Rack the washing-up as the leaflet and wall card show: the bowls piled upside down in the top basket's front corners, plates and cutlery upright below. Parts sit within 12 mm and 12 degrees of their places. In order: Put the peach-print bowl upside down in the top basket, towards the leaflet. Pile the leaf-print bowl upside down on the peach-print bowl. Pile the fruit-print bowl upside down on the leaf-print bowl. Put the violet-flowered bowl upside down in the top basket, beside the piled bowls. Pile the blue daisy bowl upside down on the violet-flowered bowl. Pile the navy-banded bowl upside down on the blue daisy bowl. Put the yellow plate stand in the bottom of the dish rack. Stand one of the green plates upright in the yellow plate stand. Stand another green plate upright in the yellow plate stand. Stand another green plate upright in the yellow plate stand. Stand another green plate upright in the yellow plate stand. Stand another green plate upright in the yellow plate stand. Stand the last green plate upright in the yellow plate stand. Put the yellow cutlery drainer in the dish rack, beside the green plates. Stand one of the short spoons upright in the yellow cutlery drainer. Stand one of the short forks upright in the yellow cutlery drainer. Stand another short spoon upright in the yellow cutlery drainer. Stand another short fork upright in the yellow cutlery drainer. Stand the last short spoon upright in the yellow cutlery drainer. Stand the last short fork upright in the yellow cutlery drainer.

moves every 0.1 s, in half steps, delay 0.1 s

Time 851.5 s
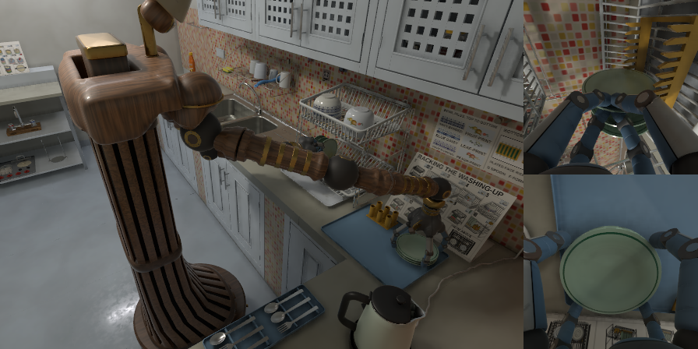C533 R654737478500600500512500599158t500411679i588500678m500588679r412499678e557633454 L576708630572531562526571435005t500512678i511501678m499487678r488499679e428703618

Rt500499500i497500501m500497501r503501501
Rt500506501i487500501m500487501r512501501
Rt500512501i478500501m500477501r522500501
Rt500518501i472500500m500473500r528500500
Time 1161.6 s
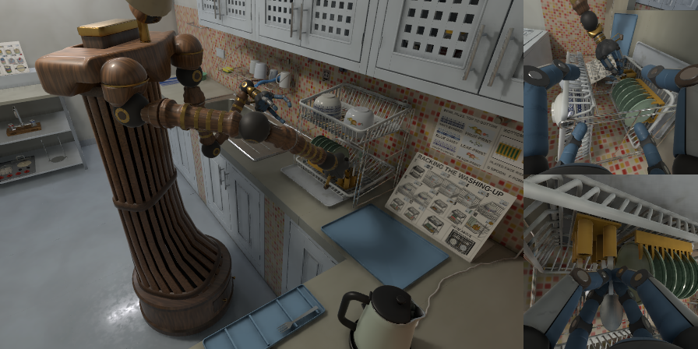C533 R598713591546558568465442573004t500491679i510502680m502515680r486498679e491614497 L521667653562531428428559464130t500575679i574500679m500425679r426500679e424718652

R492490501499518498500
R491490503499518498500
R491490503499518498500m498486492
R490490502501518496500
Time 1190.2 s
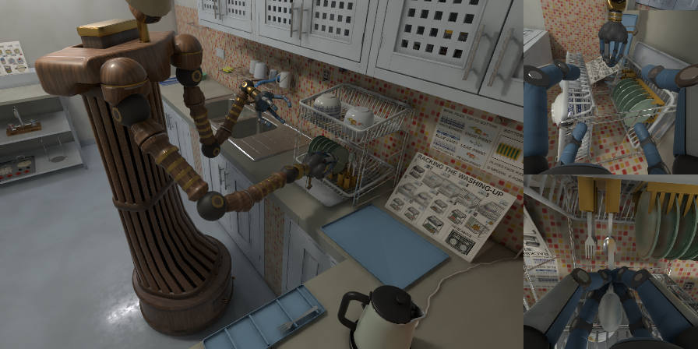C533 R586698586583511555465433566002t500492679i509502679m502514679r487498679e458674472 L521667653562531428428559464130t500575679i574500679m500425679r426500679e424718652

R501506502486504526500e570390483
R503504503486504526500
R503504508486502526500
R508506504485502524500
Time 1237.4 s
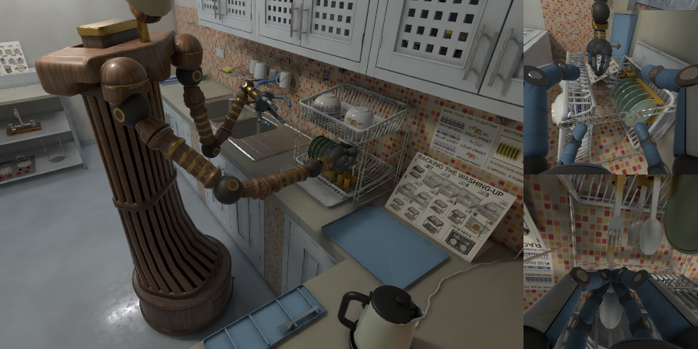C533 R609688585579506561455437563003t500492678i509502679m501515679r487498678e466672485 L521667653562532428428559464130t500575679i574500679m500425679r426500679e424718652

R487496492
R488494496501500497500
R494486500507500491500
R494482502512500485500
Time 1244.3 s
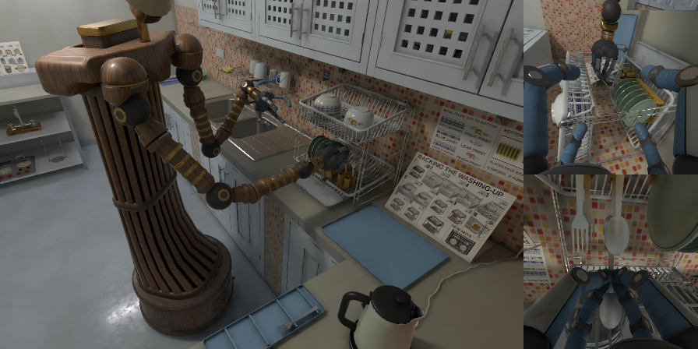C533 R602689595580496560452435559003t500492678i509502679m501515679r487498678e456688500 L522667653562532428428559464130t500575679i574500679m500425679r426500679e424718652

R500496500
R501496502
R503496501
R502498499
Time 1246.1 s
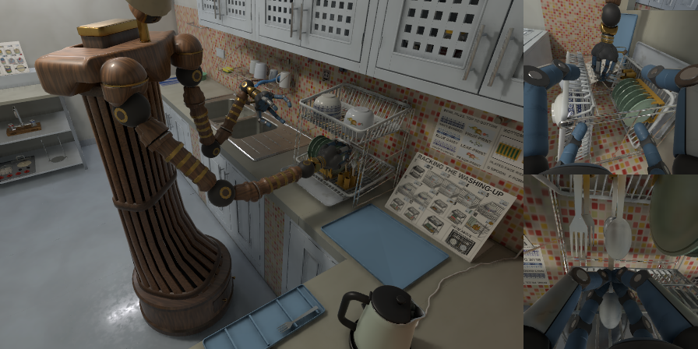C533 R605690596580496560453435559003t500492678i509502679m501515679r487498678e457688502 L522667653562532428428559464130t500575679i574500679m500425679r426500679e424718652

hold
hold
R492496495
R486494490
R477492483498498501500
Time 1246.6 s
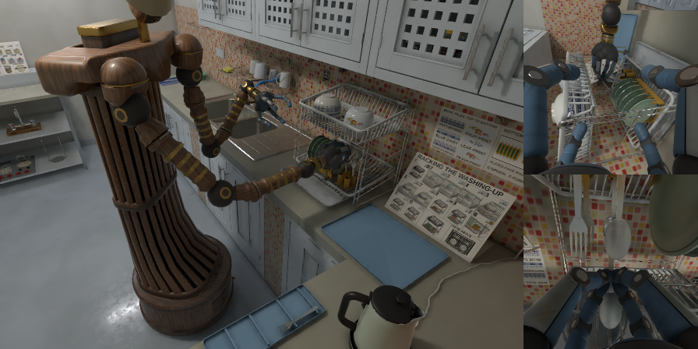C533 R603689596580496560453435559003t500492678i509502679m501515679r487498678e457688500 L522667653562532428428559464130t500575679i574500679m500425679r426500679e424718652

R471492472494498502500
R467490467494496502500
R471492468494494500500
R488494466
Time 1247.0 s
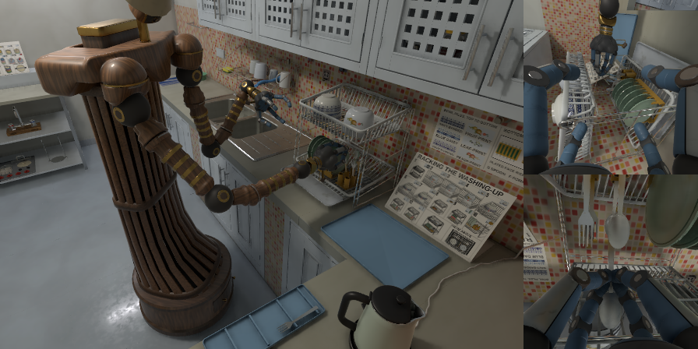C533 R597688589579499561452437561003t500492678i509502679m501515679r487498678e457683486 L521667653562531428428559464130t500575679i574500679m500425679r426500679e424718652

R506496464
R517498464
R519498463
R510498475
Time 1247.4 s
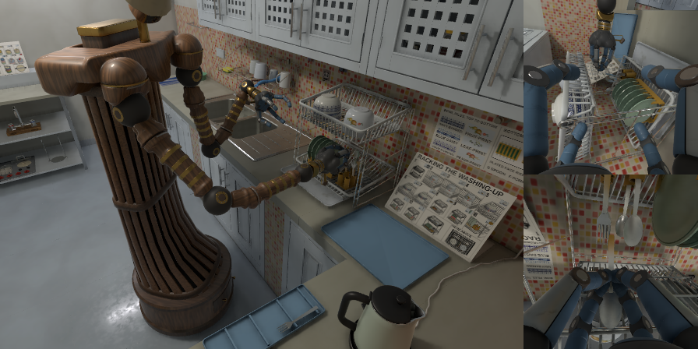C533 R600688582578499562451437561003t500492678i509502679m501515679r487498678e456682483 L522667653562532428428559464130t500575679i574500679m500425679r426500679e424718652

hold
hold
hold
hold
R503502501
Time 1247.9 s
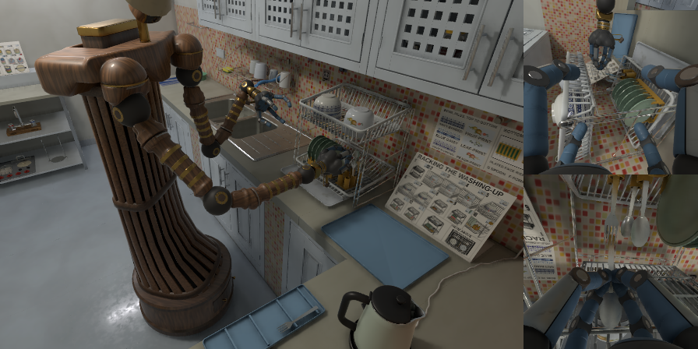C533 R601688581578499562451437561003t500492678i509502679m501515679r487498678e456682483 L521667653562532428428559464130t500575679i574500679m500425679r426500679e424718652

R506508504502502499500
R504506505
R503500503
R504496501
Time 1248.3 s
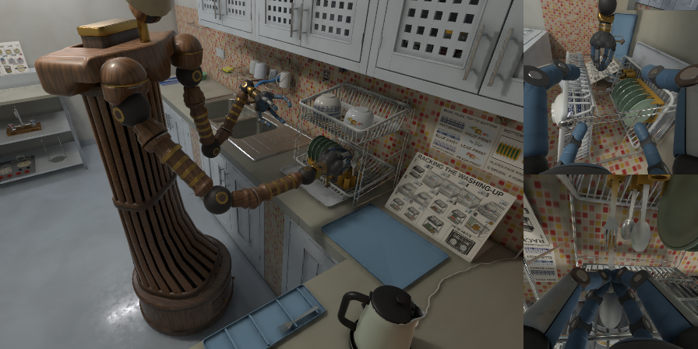C533 R603690582579499561452437561003t500492678i509502679m501515679r487498678e456684487 L522667653562532428428559464130t500575679i574500679m500425679r426500679e424717652

R502496506
R506496504
R509496501
R508496504
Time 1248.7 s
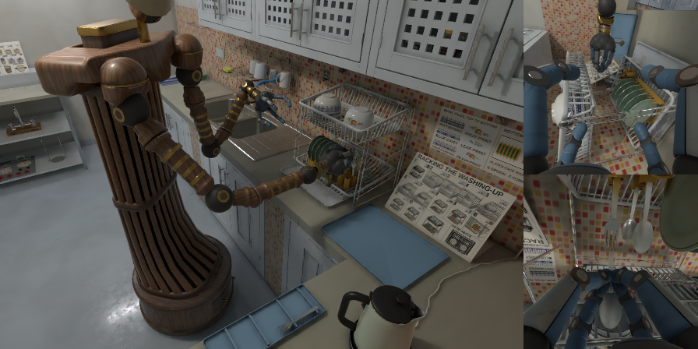C533 R605690583579499561452437561003t500492678i509502679m501515679r487498678e458683489 L521667653562532428428559464130t500575679i574500679m500425679r426500679e424718652

R506496506
R508496504
R508494504
R506494506
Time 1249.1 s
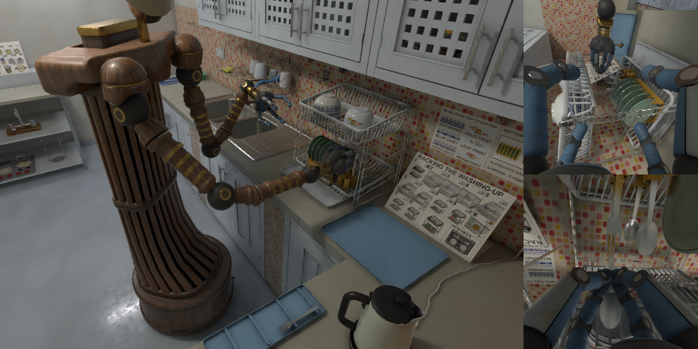C533 R607689584579499562452437561003t500492678i509502679m501515679r487498678e459683492 L522667653562532428428559464130t500575679i574500679m500425679r426500679e424718652

R508494504
R505496502
R503496503
R503496501
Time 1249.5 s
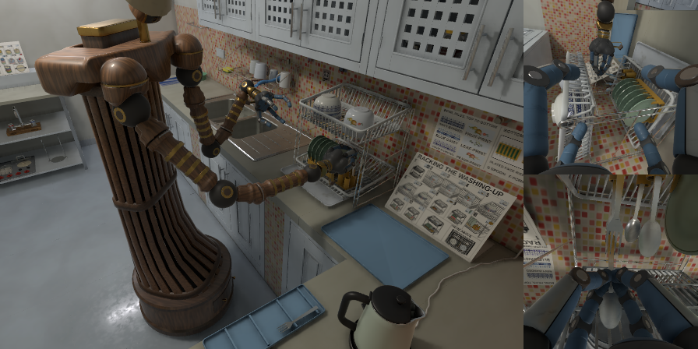C533 R609689586579499561452437561003t500492678i509502679m501515679r487498678e461682494 L522667653562532428428559464130t500575679i574500679m500425679r426500679e424718652

R501496502
R501498502
R503496501
hold
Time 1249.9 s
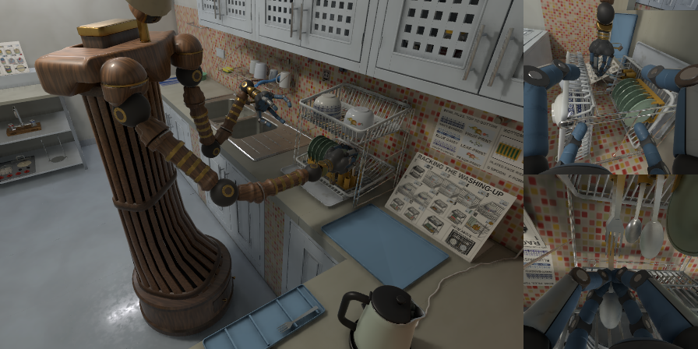C533 R610689586579499561452437561003t500492678i509502679m501515679r487498678e461682496 L521667653562532428428559464130t500575679i574500679m500425679r426500679e424718652

R500496500
R500498500
hold
R497496499
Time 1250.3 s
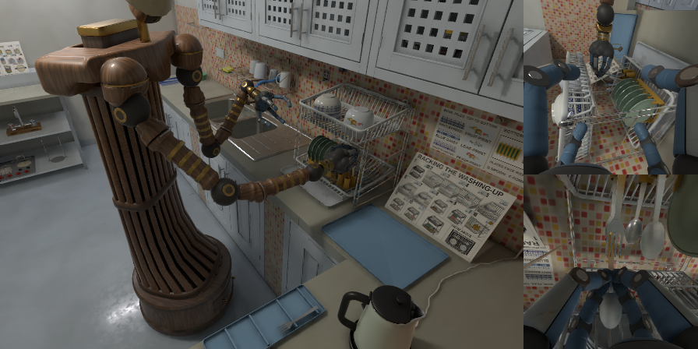C533 R611689587579499561452437561003t500492678i509502679m501515679r487498678e462682497 L522667653562532428428559464130t500575679i574500679m500425679r426500679e424718652

hold
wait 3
R499498498
hold
R498496501
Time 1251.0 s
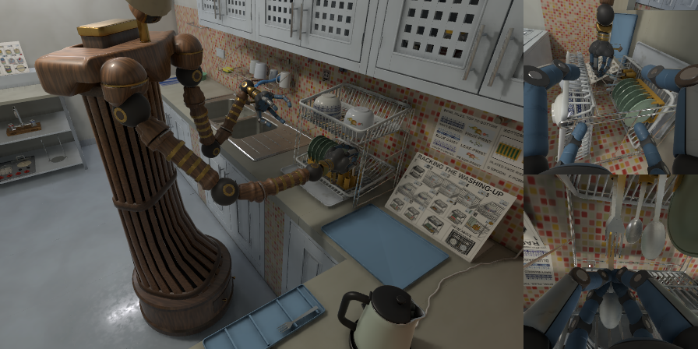C533 R611689587579499561452437561003t500492678i509502679m501515679r487498678e462681497 L521667653562532428428559464130t500575679i574500679m500425679r426500679e424718652

hold
hold
hold
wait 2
R492498495
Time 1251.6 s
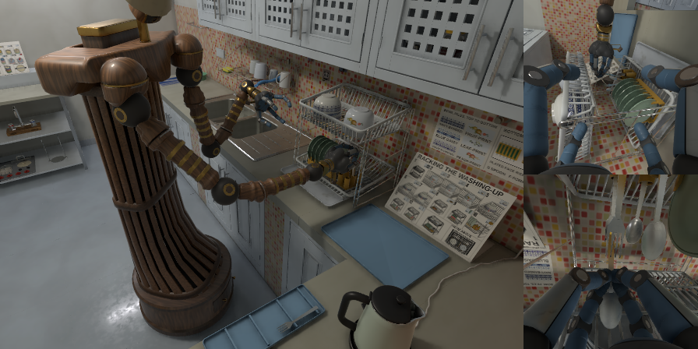C533 R611689587579499561452437561003t500492678i509502679m501515679r487498678e462681497 L522667653562532428428559464130t500575679i574500679m500425679r426500679e424718652

R484496491
R476494481
R468492476499498503500
R466490470497498503500
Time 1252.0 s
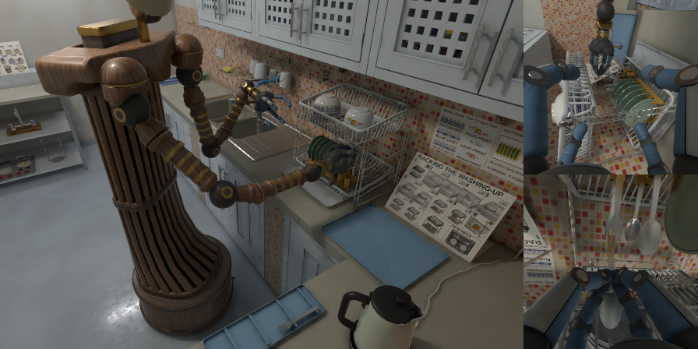C533 R607689584579500561452437561003t500492678i509502679m501515679r487498678e460681489 L521667653562531428428559464130t500575679i574500679m500425679r426500679e424718652

R466492470495500504500
R468496477
R476500485499498503500
R483502494
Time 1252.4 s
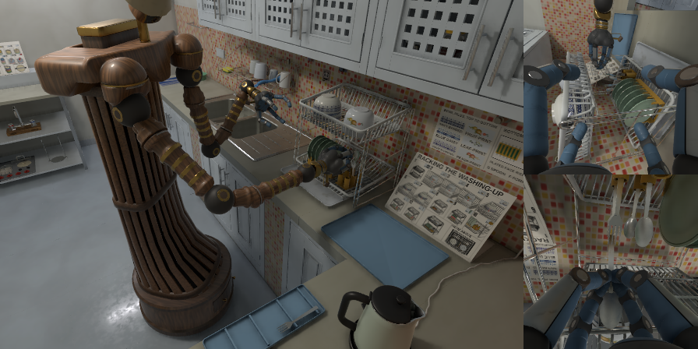C533 R600688579579503561454437562003t500492678i509502679m501515679r487498678e458677477 L521667653562532428428559464130t500575679i574500679m500425679r426500679e424718652

R489500493
R490498495
R492496495
R492494495
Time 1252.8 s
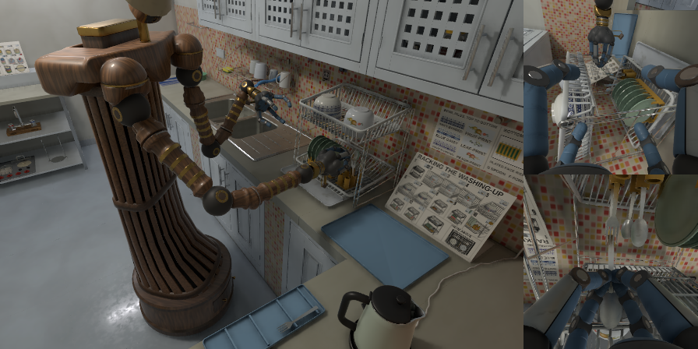C533 R599689578579503562454437562003t500492678i509502679m501515679r487498678e457677475 L522667653562532428428559464130t500575679i574500679m500425679r426500679e424717652

R492494495
R492492495504500492500
R490488495509498484500
R482492492511500483500
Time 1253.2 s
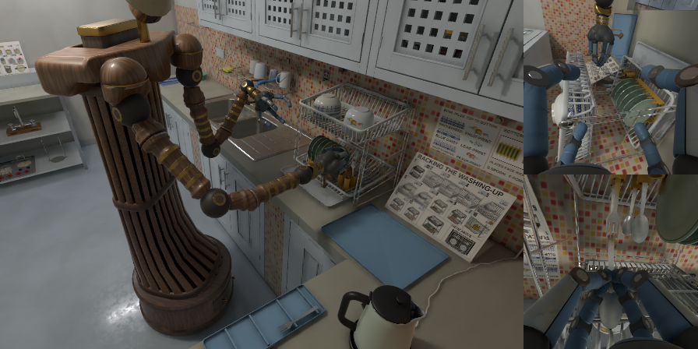C533 R597687577578497562450438560003t500492678i508502679m501515679r487498678e452684480 L522667653562532428428559464130t500575679i574500679m500425679r426500679e424718652

R477498483511502483500
R469502479512500485500
R464510472510500488500
R474516480507502489500
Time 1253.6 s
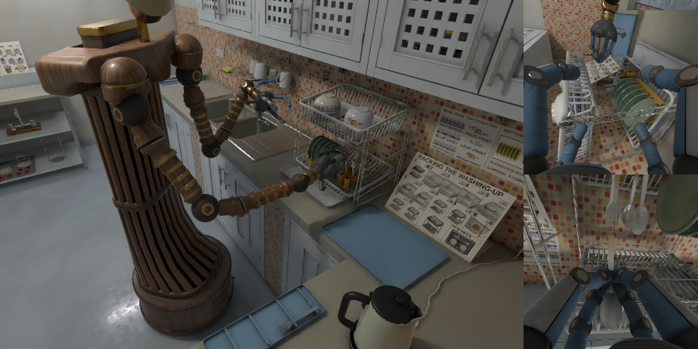C533 R591687573577485562444439556003t500492678i508502679m501515679r487498678e440698491 L521667653562532428428559464130t500575679i574500679m500425679r426500679e424717652

R489524493504502492500
R498528501504500494500
R500530500
R498520501
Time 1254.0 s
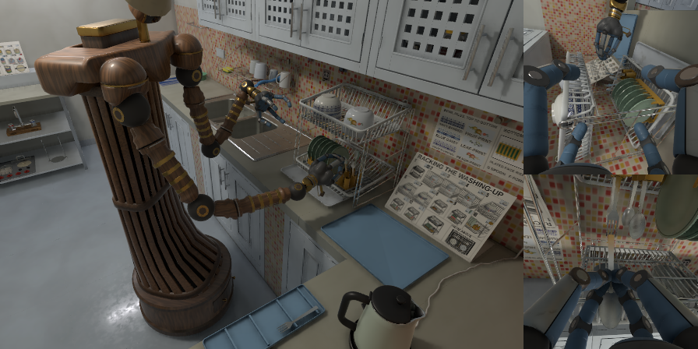C533 R591694572577480561441440554003t500492678i508502679m501515679r487498678e436703499 L522667653562532428428559464130t500575679i574500679m500425679r426500679e424717652

R497504499501500497500
hold
hold
hold
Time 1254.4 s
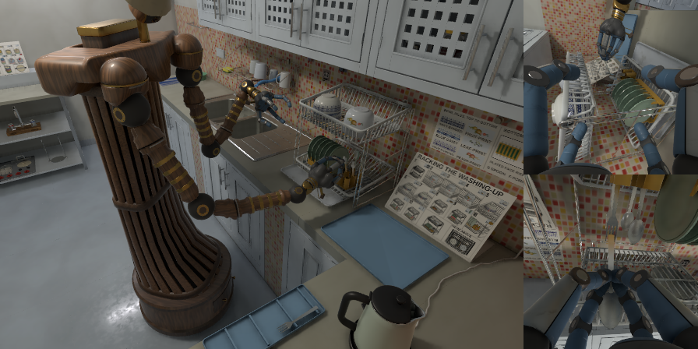C533 R591695572577479561441440554003t500492678i508502679m501515679r487498678e436703501 L522667653562532428428559464130t500575679i574500679m500425679r426500679e424717652

hold
hold
R497496499
hold
R497496499
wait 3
R501498504506504504500
R505498509511508507500
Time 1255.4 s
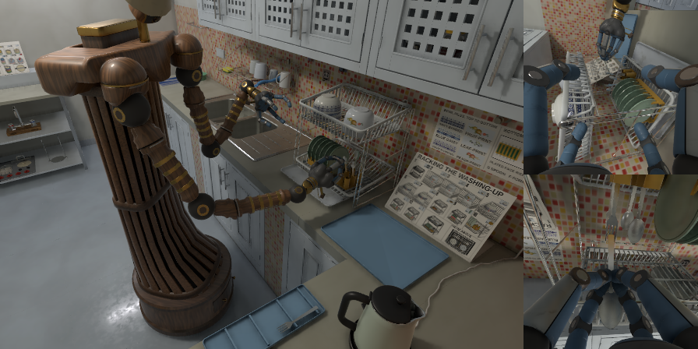C533 R591694572577479560441440554003t500492678i508502679m501515679r487498678e436703501 L522667653562532428428559464130t500575679i574500679m500425679r426500679e424717652

R505500507
R501500504
R501498502
R501498504
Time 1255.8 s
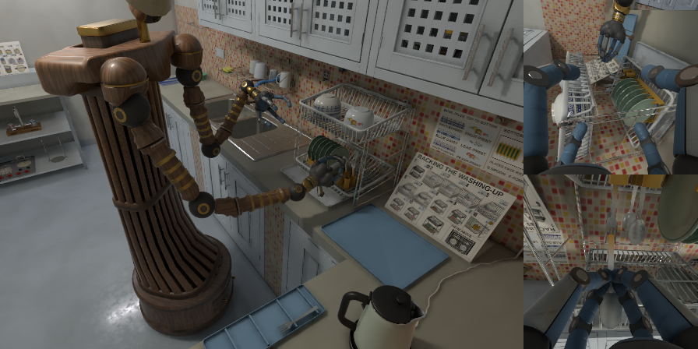C533 R593695574579479557444436553003t500492678i508502679m501515679r487498678e437703504 L522667653562532428428559464130t500575679i574500679m500425679r426500679e424717652

R506496504
R508494505
R507494508
R507494508
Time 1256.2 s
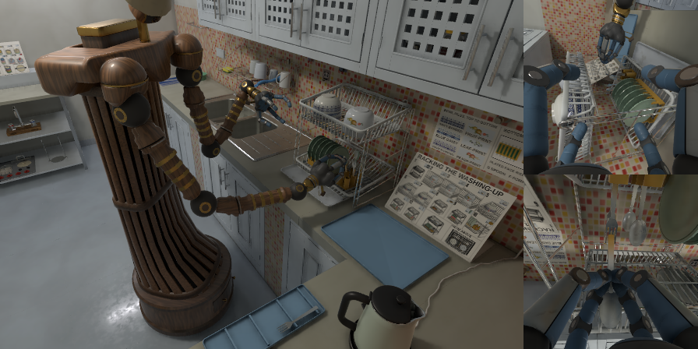C533 R594694576579479557444436553003t500492678i508502679m501515679r487498678e439702505 L522667653562532428428559464130t500575679i574500679m500425679r426500679e424718652

R506496506
R506496506
R505496507
R506494504
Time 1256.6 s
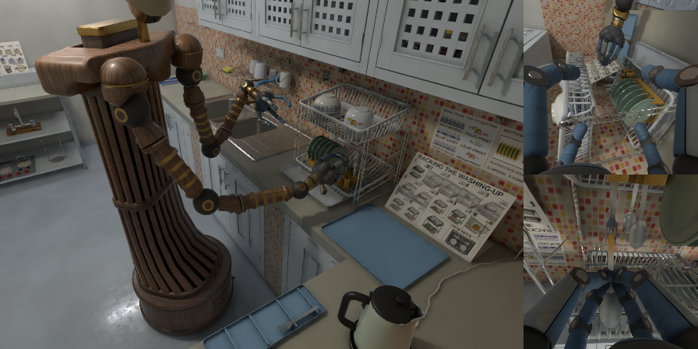C533 R597694578579478557444436553003t500492678i508502679m501515679r487498678e441701507 L522667653562532428428559464130t500575679i574500679m500425679r426500679e424718652

R505496502
R503496501
R501498502
R502498499
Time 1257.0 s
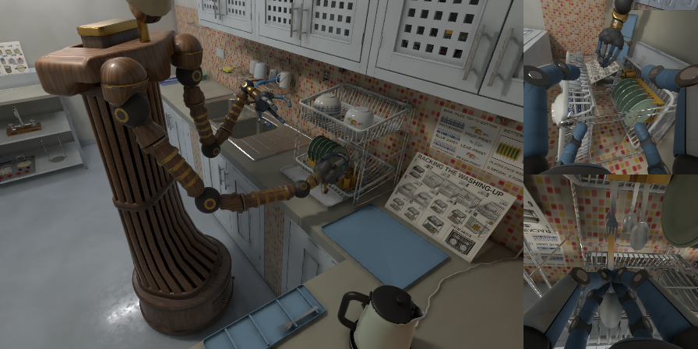C533 R598694579579479557444436553003t500492678i508502679m501515679r487498678e443700508 L522667653562532428428559464130t500575679i574500679m500425679r426500679e424718652

R503496501
R503496501
R501498502
hold
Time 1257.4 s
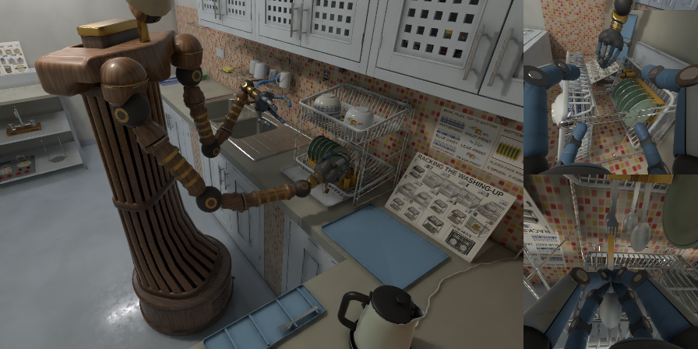C533 R599694579579479557444436553003t500492678i508502679m501515679r487498678e444700509 L522667653562532428428559464130t500575679i574500679m500425679r426500679e424718652

R498498501
R500498500
hold
hold
